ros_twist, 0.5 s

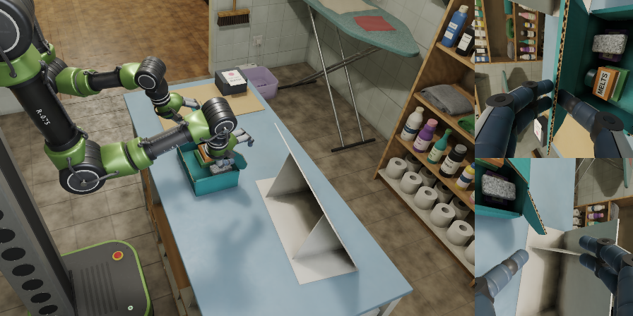R 572 -184 241, 64 34 -68, 69 13 71, 59, tips 0 -39 145, 12 38 146, -12 38 146. L 513 14 241, 81 -1 -59, -59 1 -81, 1, tips 0 9 146, 12 -9 147, -12 -8 148. Base. Camera 190 -946 1025, 32 65 -69, 92 -40 6

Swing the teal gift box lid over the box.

right_twist: {linear: {x: -0.001, y: 0.000, z: 0.000}, angular: {x: 0.00, y: 0.00, z: 0.00}}
right_gripper: {position: 0.060}
right_thumb: {thumb_x: 0.000, thumb_y: 0.000, thumb_z: 0.000}
right_index: {index_x: 0.000, index_y: 0.000, index_z: 0.000}
right_middle: {middle_x: 0.000, middle_y: 0.000, middle_z: 0.000}
left_twist: {linear: {x: 0.024, y: -0.002, z: -0.023}, angular: {x: 0.02, y: -0.83, z: 0.01}}
left_gripper: {position: 0.000}
left_thumb: {thumb_x: 0.000, thumb_y: -0.016, thumb_z: -0.010}
left_index: {index_x: 0.000, index_y: 0.009, index_z: -0.007}
left_middle: {middle_x: 0.000, middle_y: 0.013, middle_z: -0.008}
cmd_vel: {linear: {x: 0.000, y: 0.000}, angular: {z: 0.000}}
